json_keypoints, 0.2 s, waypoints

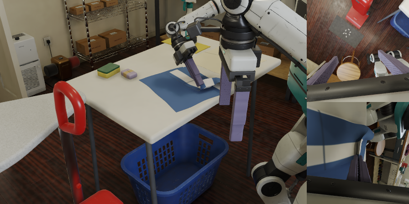R 414 -286 37, -42 59 -69, -35 60 72, 2. L 419 336 282, 0 0 -100, 0 -100 0, 128. Camera 561 944 687, 3 -86 -51, -100 -2 -3
{"right": {"points": [463.6, -356.5, 120.1, 417.5, -293.0, 28.7, 409.6, -279.4, 44.9]}, "left": {"points": [419.3, 335.8, 401.8, 419.4, 261.7, 281.9, 419.2, 409.7, 281.8]}}

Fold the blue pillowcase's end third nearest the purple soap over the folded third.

{"right": {"points": [464.3, -358.4, 116.3, 417.7, -294.4, 25.7, 410.7, -282.3, 40.0]}, "left": {"points": [419.2, 335.9, 401.9, 419.3, 261.8, 281.9, 419.1, 409.8, 281.8]}}
